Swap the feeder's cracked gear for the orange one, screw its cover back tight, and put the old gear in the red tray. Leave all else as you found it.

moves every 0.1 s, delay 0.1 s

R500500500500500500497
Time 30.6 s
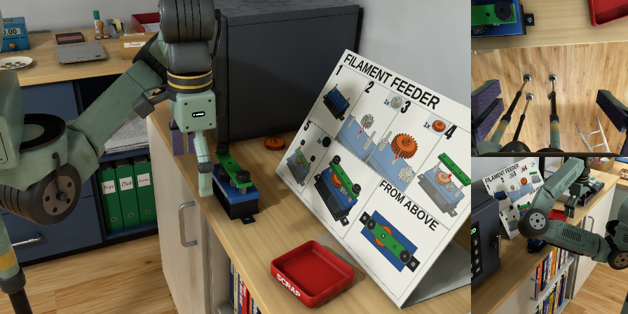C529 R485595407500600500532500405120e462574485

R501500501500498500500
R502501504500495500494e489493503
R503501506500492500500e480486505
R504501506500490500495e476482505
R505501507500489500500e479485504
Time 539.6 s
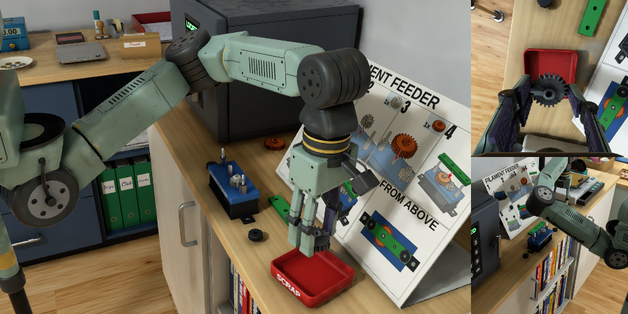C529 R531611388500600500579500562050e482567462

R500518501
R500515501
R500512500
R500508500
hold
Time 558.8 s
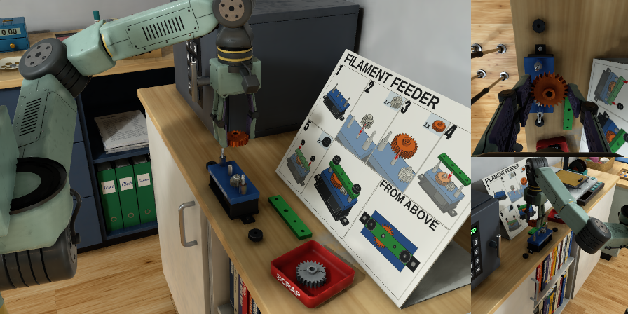C529 R500601453500600500593500538049e415570457

R495511488
R498513492
R499513496499500500500
R499512499
R499507500
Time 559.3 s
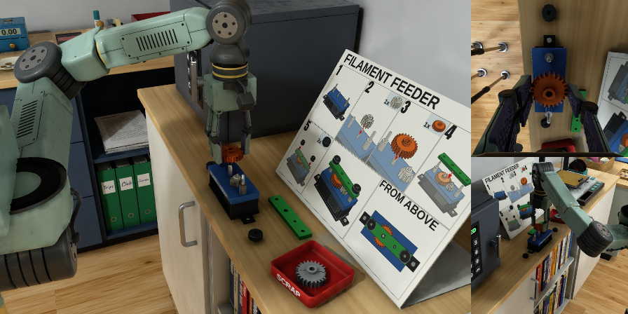C529 R498607447500600500592500538049e413573458

hold
R500501500
hold
hold
hold
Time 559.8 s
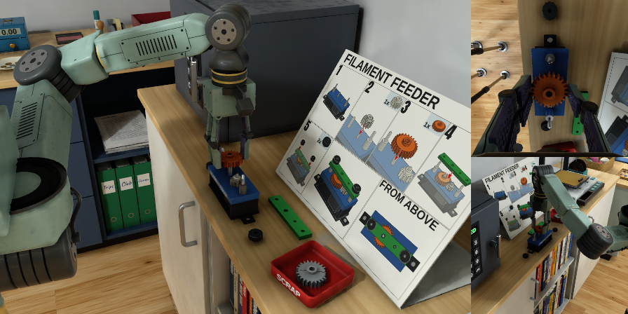C529 R498609447500600500592500538049e412574458

hold
R501501501
hold
R501502501
R500502501
R500503500
R500503500
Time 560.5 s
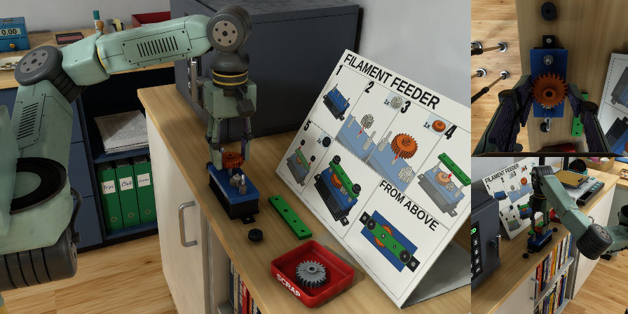C529 R498609448500600500592500538049e412574458

R500503500
R500503500
R500504500
R500506500
R500500500
hold
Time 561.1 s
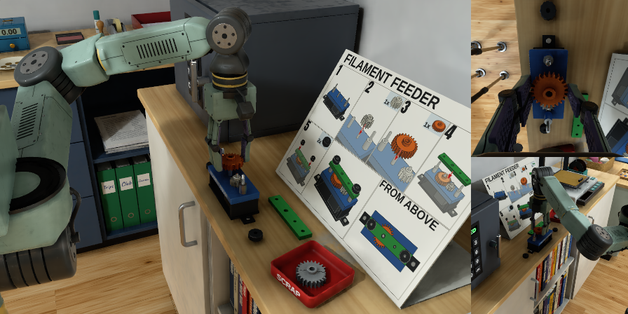C529 R498610448500600500592500538049e412575459

hold
hold
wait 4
R500500499
hold
hold
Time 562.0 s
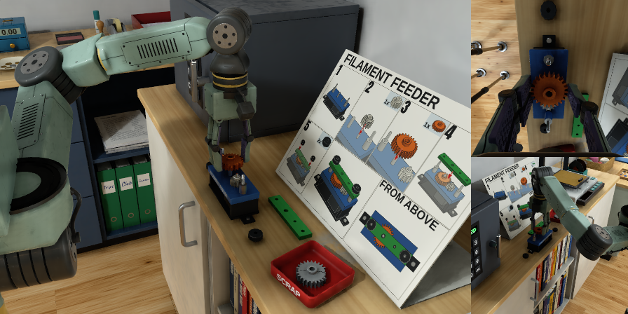C529 R498610448500600500592500538049e412575458

hold
R500501500
R500502499
R500503499
R500503500
R500503501
R500503500
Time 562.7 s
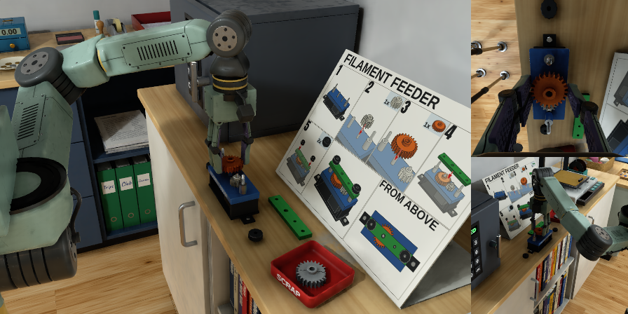C529 R498611447500600500592500538049e412575459

R500504500
R500504501
R500504502
R500503501
R500504500
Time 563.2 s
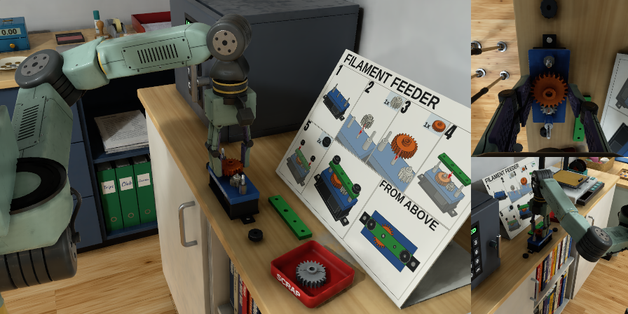C529 R498613448500600500593500538049e412576459

R500504500
R500504500
R500504499
R500504499
R500503500
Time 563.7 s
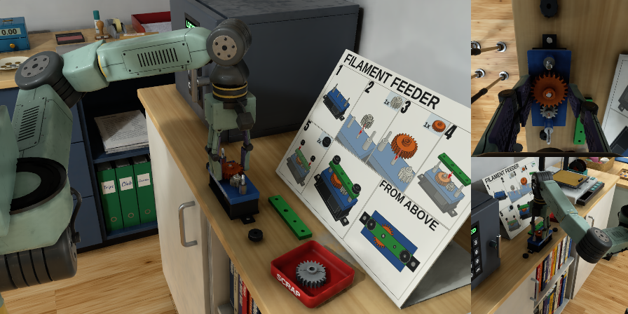C529 R498615448500600500592500538049e411577459

R500502500
R500503500
R500503500
R500504500
hold
R500500500
hold
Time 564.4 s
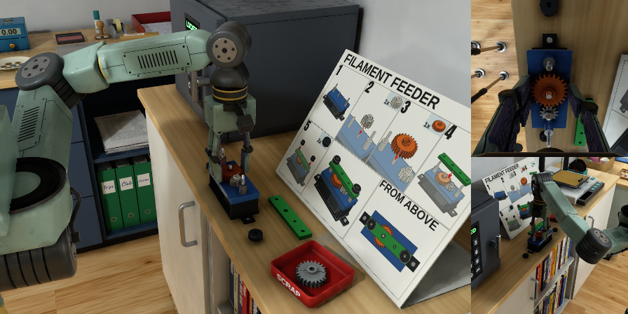C529 R498616448500600500592500538049e411578459

hold
hold
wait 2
R500500500500500500515
R500500500500500500513
hold
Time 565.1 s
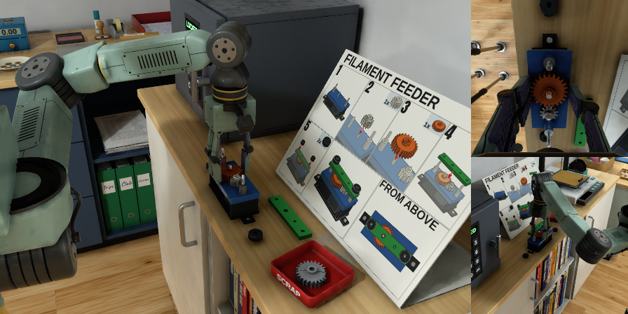C529 R498616448500600500592500538054e411578459

hold
hold
hold
R500496500
R499491499
R500486499
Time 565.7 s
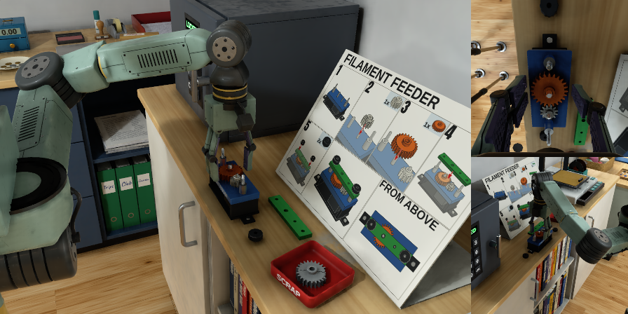C529 R498615447500600500592500538062e411577459

R500484499
R501484500
R502483500
R503482499
R505482497500500500503
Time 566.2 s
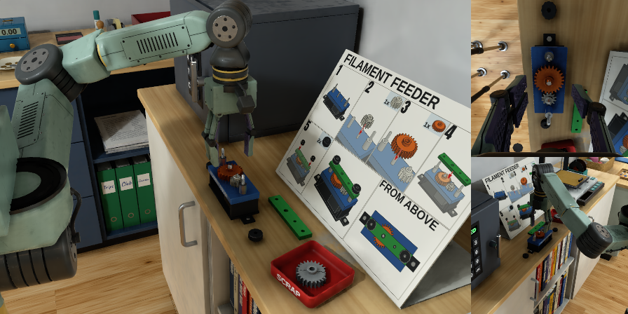C529 R498606447500600500592500538062e413573458

R510485494
R515490491500500500494
R518495489
R519499487500500500488
R520502486
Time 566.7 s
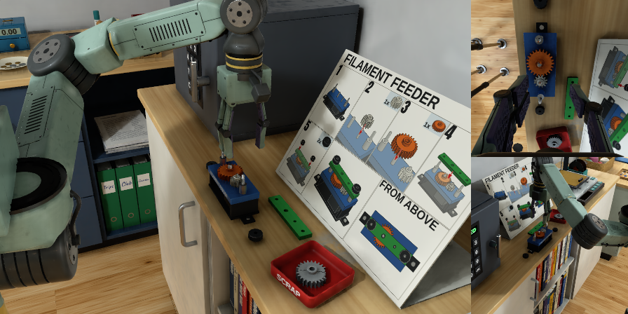C529 R505600443500600500592500538053e420568457

R521503486500500499495
R521503486
R522503486500500500493
R522502486
R521503486500500500497
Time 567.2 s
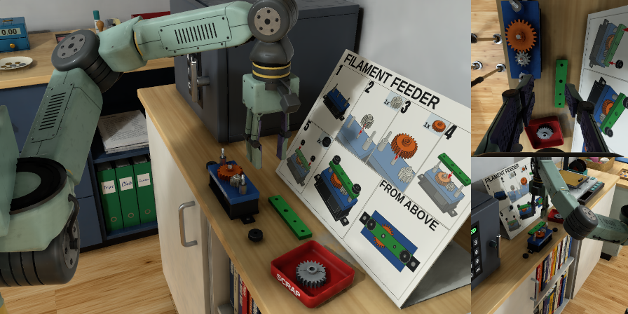C529 R517602435499600500593501538041e432566457

R520507487
R518512488
R513517492
R507520496
R504522498500500499500
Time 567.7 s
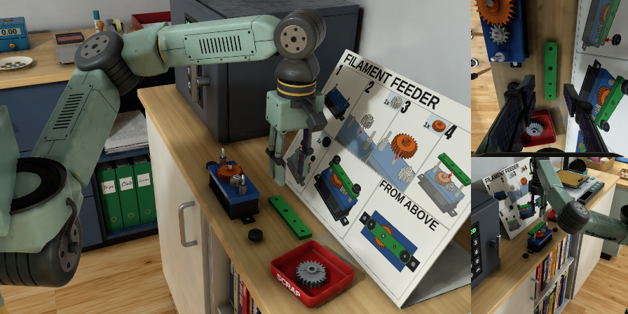C529 R526608429499600500592501538040e442567456

R502523500
R500522500
R498521500
R499519500e497505503
R499518500
